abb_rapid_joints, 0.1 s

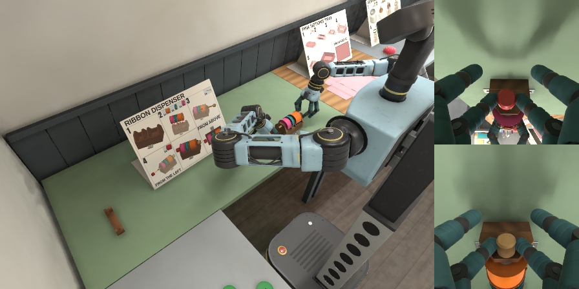R joints 48 64 -64 114 79 -75 -133, 416 -216 54, 1 25 -97, -100 4 0, 49, tips 19 -33 131, 19 32 131, -19 16 134, -19 -17 134. L joints 76 42 -100 104 -84 44 51, 422 18 54, -4 -57 -82, 100 -5 -1, 48, tips 19 32 131, 19 -32 131, -19 -16 134, -19 17 134. Torso joints 681. Base. Camera -117 772 922, 53 -44 -72, -65 -76 -1
T_ROB_R: MoveAbsJ [47.7,64.0,-63.7,113.9,78.8,-74.8,-133.1], vmax, fine, tool0;
T_ROB_R: g_MoveTo 48.5;
T_ROB_R: Set_thumb [18.6,-32.6,130.8];
T_ROB_R: Set_index [18.6,32.1,131.0];
T_ROB_R: Set_middle [-18.6,15.9,133.5];
T_ROB_R: Set_ring [-18.6,-17.2,133.9];
T_ROB_L: MoveAbsJ [75.6,41.6,-100.2,104.4,-83.8,44.4,51.1], vmax, fine, tool0;
T_ROB_L: g_MoveTo 48.1;
T_ROB_L: Set_thumb [18.6,32.1,130.9];
T_ROB_L: Set_index [18.6,-32.2,131.2];
T_ROB_L: Set_middle [-18.6,-16.3,133.8];
T_ROB_L: Set_ring [-18.6,16.6,134.0];
Set_torso [680.7];
Set_base [0.0,0.0,0.0];

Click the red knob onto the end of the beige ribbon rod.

T_ROB_R: MoveAbsJ [47.8,64.0,-63.8,113.9,78.9,-74.8,-133.1], vmax, fine, tool0;
T_ROB_R: g_MoveTo 48.6;
T_ROB_R: Set_thumb [18.6,-32.8,130.8];
T_ROB_R: Set_index [18.6,32.3,131.1];
T_ROB_R: Set_middle [-18.6,4.1,129.7];
T_ROB_R: Set_ring [-18.6,-4.3,129.7];
T_ROB_L: MoveAbsJ [70.6,39.6,-97.9,100.7,-80.1,39.0,45.0], vmax, fine, tool0;
T_ROB_L: g_MoveTo 48.2;
T_ROB_L: Set_thumb [18.6,32.2,131.0];
T_ROB_L: Set_index [18.6,-32.9,130.9];
T_ROB_L: Set_middle [-18.6,-4.6,130.3];
T_ROB_L: Set_ring [-18.6,4.2,130.4];
Set_base [-0.1,0.0,0.0];
